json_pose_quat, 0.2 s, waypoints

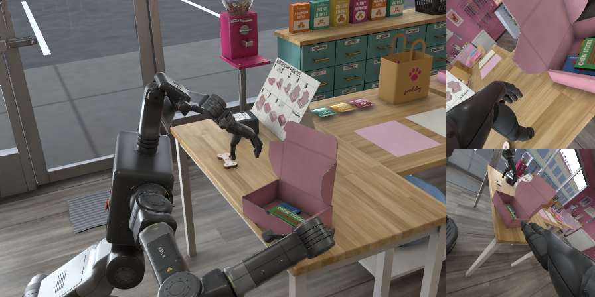R 467 -370 903, 6 17 -98, 34 92 18, 30, tips 55 104 74, 27 143 97, 5 153 102, -18 145 97, -40 123 85. L 418 261 889, 0 -1 -100, -100 -1 0, 69, tips 15 -4 125, 21 -88 125, 4 -89 125, -12 -89 122, -28 -91 109. Base. Camera 152 -1347 1738, 10 89 -45, 99 -14 -5
{"right": {"position": [0.467, -0.370, 0.903], "rotation": [0.017, 0.176, 0.980, 0.087], "gripper": 0.030, "thumb": [0.055, 0.104, 0.074], "index": [0.027, 0.143, 0.097], "middle": [0.005, 0.153, 0.102], "ring": [-0.018, 0.145, 0.097], "little": [-0.040, 0.123, 0.085]}, "left": {"position": [0.418, 0.261, 0.889], "rotation": [0.003, 0.709, -0.705, 0.001], "gripper": 0.069, "thumb": [0.015, -0.004, 0.125], "index": [0.021, -0.088, 0.125], "middle": [0.004, -0.089, 0.125], "ring": [-0.012, -0.089, 0.122], "little": [-0.028, -0.091, 0.109]}, "base": [0.000, 0.000, 0.000]}

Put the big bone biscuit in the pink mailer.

{"right": {"position": [0.467, -0.370, 0.902], "rotation": [0.016, 0.176, 0.980, 0.087], "middle": [0.005, 0.154, 0.101]}, "left": {"position": [0.420, 0.308, 0.883], "rotation": [0.001, 0.716, -0.698, 0.000], "index": [0.021, -0.089, 0.125], "little": [-0.028, -0.091, 0.108]}}
